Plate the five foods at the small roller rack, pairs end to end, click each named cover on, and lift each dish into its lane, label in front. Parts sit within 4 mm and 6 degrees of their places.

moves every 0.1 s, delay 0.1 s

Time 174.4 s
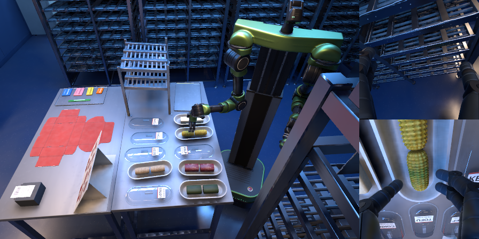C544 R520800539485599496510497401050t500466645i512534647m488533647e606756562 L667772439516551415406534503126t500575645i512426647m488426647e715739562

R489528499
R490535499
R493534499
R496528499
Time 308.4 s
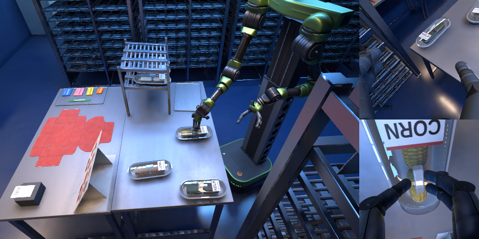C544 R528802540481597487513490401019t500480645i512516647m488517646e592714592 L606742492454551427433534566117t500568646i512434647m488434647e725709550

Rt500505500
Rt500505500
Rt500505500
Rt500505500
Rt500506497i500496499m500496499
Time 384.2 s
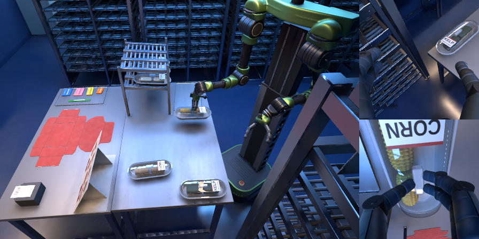C544 R526783575485598490509491401010t500486644i512513646m488513646e613729602 L612742462463551422425534557117t500568646i512434647m488434647e723709535

hold
hold
hold
hold
R500498501
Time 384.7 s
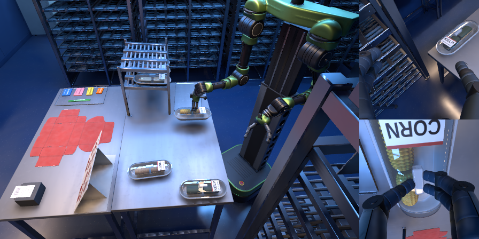C544 R526783574485598490509491401010t500486644i512513646m488513646e613729602 L613742463463551422425534557117t500568646i512434647m488434647e723709535

R499499501
R499499502
hold
R500499501
hold
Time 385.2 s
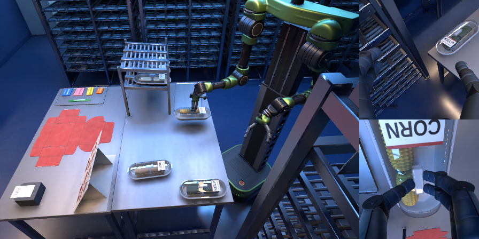C544 R526784575485598490509491401010t500486644i512513646m488513646e613729602 L613742463463551422425534557117t500568646i512434647m488434647e723709535

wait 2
R501503500
R502510500501500500500
R502520499502500500500
R502527499503500500500
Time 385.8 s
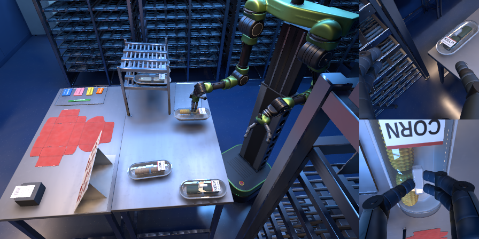C544 R526786574485598490509492401010t500486644i512513646m488513646e613729602 L613742463463551422425534557117t500568646i512434647m488434647e723709535

R502531499503500500500
R502532499503500500500t500523488i500479490m500479490
R502527500
R501522500
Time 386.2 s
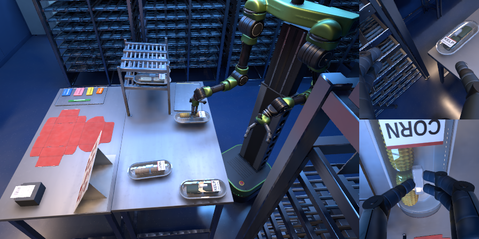C544 R526796574485599493509495401010t500486644i512513646m488513646e611729601 L613742463463551422425534557117t500568646i512434647m488434647e723709535

R501515500
R501511500
hold
hold
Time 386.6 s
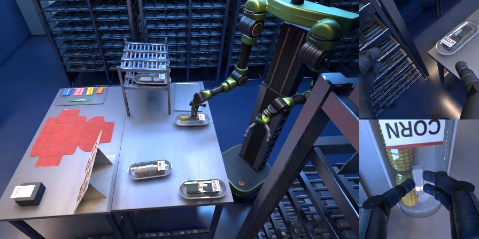C544 R526802574485599494509495401010t500486644i512513646m488513646e610729601 L612742463463551422425534557117t500568646i512434647m488434647e723709535

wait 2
R501499500
R501501500t500518492i500484493m500484493
R501500500t500506498i500494498m500494498
R500499500t500499500i500501500m500501500
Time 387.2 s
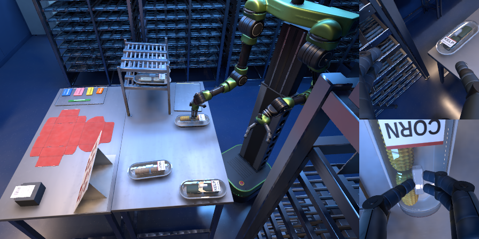C544 R526803574485599494509495401010t500485645i512513646m488513646e610729601 L613742463463551422425534557117t500568646i512434647m488434647e723709535

R500497501t500498500i500502500m500502500
R500496501t500497500i500503500m500503500
R500495501t500497500i500504500m500504500
R501494501t500496500i500505500m500505500
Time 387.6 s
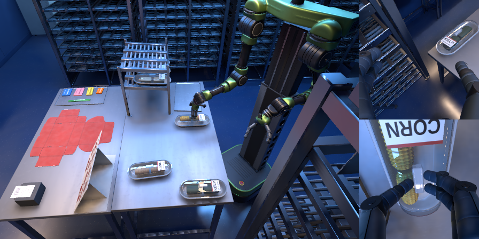C544 R526802574485599494509495401017t500482645i512516646m488516646e610729601 L613742463463551422425534557117t500568646i512434647m488434647e723709535

R502491502498500500500t500488500i500512500m500513500
R502488503497500499500t500480500i500519500m500520500
R501485504496500499500t500474500i500525500m500526500
R501485504496500499500t500472500i500528500m500528500
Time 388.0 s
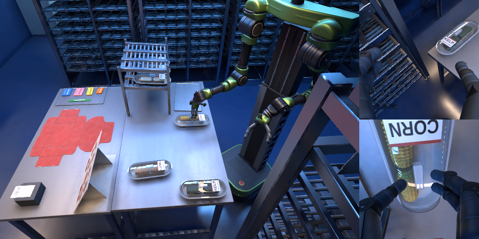C544 R526799575485599491509493401053t500464645i512533647m488534647e611729601 L613742463463551422425534557117t500568646i512434647m488434647e723709535

R501489503t500472500i500529500m500528500
Rt500472500i500527500m500528500
R501498501499500500500t500479500i500519500m500523499
Ri500513500m500514499
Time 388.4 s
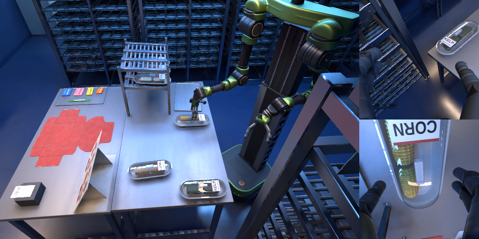C544 R526796575486598489509490401120t500430646i512566647m488568647e613729602 L613742463463551422425534557117t500568646i512434647m488434647e723709535

Rt500495500i500508500
R500499500
hold
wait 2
R500508500
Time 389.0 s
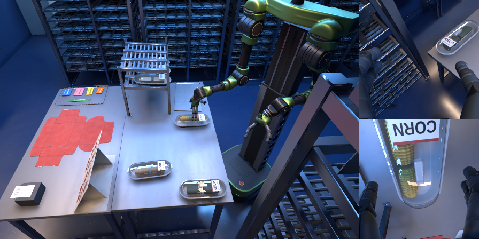C544 R526796575486598488509490401126t500425646i512574647m488574646e613729602 L613742463463551422425534557117t500568646i512434647m488434647e723709535

R500516500
R500523500500501500500
R500525500
R500524500
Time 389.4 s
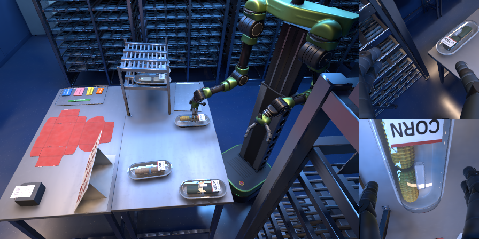C544 R526802575486598489509490401126t500425646i512574647m488574646e611729601 L613742463463551422425534557117t500568646i512434647m488434647e723709535

R501523500
R501521500500500500500
R501518500
R500512500
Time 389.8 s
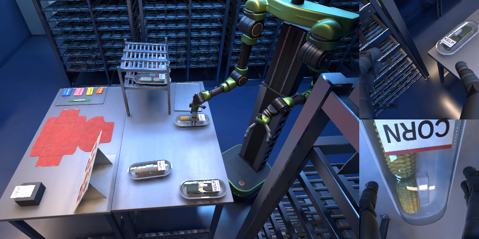C544 R526809575486598489508490401126t500425646i512574647m488574646e610729601 L613742463463551422425534557117t500568646i512434647m488434647e723709535

hold
hold
Rt500504500i500495500m500495501
Rt500512500i500488500m500487501
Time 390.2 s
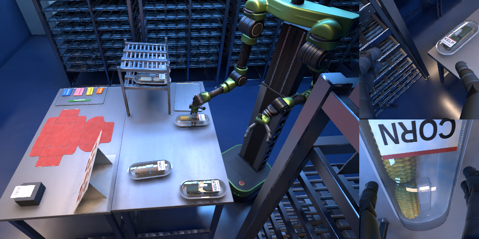C544 R526811575486598489508490401126t500426646i512573647m488573647e609729600 L613742463463551422425534557117t500568646i512434647m488434647e723709535

Rm500488500
Rt500507500i500497500m500497500
Rt500501502i500500501m500502501
Rt500508504i500495503m500496503
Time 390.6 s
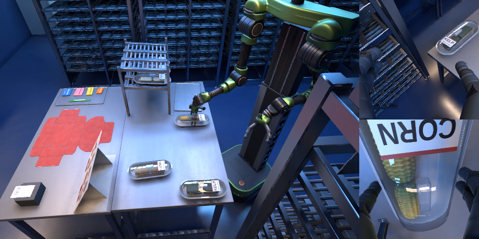C544 R526811575486598489508490401119t500432645i512568647m488567647e609729600 L613742463463551422425534557117t500568646i512434647m488434647e723709535

Rt500514505i500488504m500489504
R501500500m500489503
Rt500514503i500487503m500489502
hold
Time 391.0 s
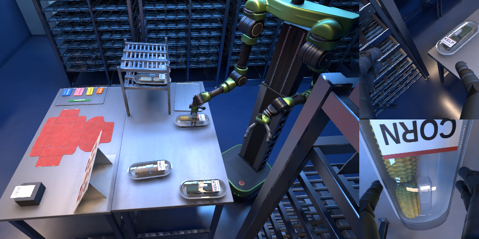C544 R526811575486598489508490401114t500434648i512566648m488565648e609729600 L613742463463550422425534557117t500568646i512434647m488434647e723709535

hold
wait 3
R500500501499500500500
R500500501498500499500
R499499502497500499500
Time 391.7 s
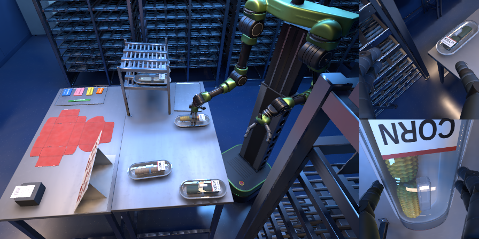C544 R526811575486598487509488401114t500434647i512566648m488565648e610729600 L613742463463551422425534557117t500568646i512434647m488434647e723709535

R500498501496500500500
R500498501496500500500
R500498501496500500500t500509502i500491502m500493502
R500498501t500503501i500497501m500498501
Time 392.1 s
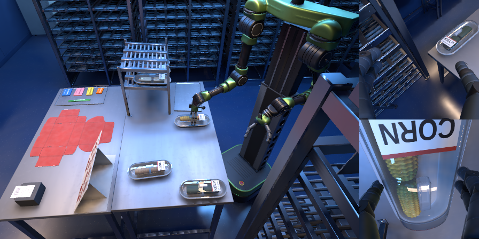C544 R526810575487598484508485402114t500434647i512566648m488565648e610729601 L613742463463551422425534557117t500568646i512434647m488434647e723709535

Rt500499500i500501500m500501500
Rt500498500i500502500m500502500
Rt500497500i500503500m500503500
hold
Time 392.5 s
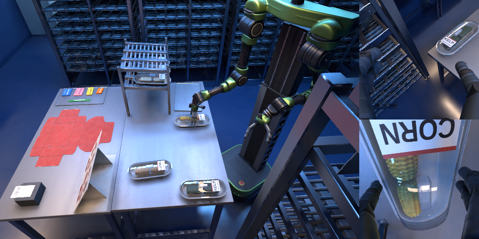C544 R526810575487598483508484402120t500432647i512569648m488568648e611729601 L613742463463551422425534557117t500568646i512434647m488434647e723709535

Rt500497500i500502500m500503500
Rt500496499i500502499m500504499
Rt500496499i500503499
Rt500497499m500503499
Rt500498499
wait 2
